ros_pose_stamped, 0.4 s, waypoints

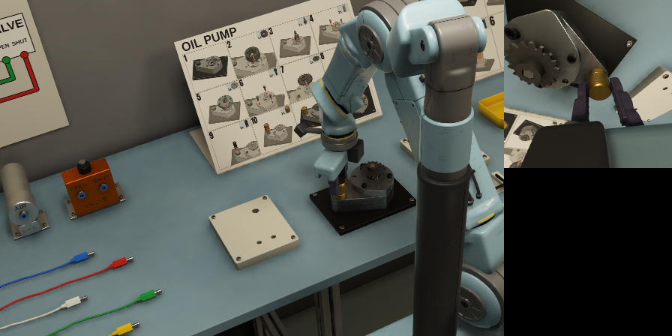R 449 34 73, 0 0 -100, -60 80 0, 30. Camera -518 540 972, 75 -25 -61, -40 -91 -12
pose: {position: {x: 0.4494, y: 0.0336, z: 0.0731}, orientation: {x: 0.316, y: -0.949, z: 0.000, w: 0.001}}
gripper: {position: 0.0297}

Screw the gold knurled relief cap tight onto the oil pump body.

pose: {position: {x: 0.4499, y: 0.0331, z: 0.0733}, orientation: {x: 0.299, y: -0.954, z: 0.001, w: 0.001}}
gripper: {position: 0.0393}
